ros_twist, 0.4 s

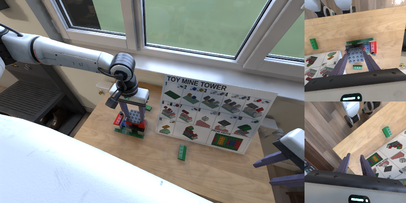R 320 -271 176, 0 0 -100, 65 76 0, 40. L 371 207 128, 1 0 -100, -11 99 -1, 63. Base. Head 22 52. Camera 139 28 593, 57 23 -79, 38 -93 0

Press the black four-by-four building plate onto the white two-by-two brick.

right_twist: {linear: {x: 0.000, y: 0.000, z: 0.000}, angular: {x: 0.00, y: 0.00, z: 0.00}}
right_gripper: {position: 0.041}
left_twist: {linear: {x: -0.004, y: 0.000, z: -0.002}, angular: {x: 0.00, y: 0.00, z: 0.00}}
left_gripper: {position: 0.051}
cmd_vel: {linear: {x: 0.000, y: 0.000}, angular: {z: 0.000}}
head: {pan: 0.00, tilt: 0.00}
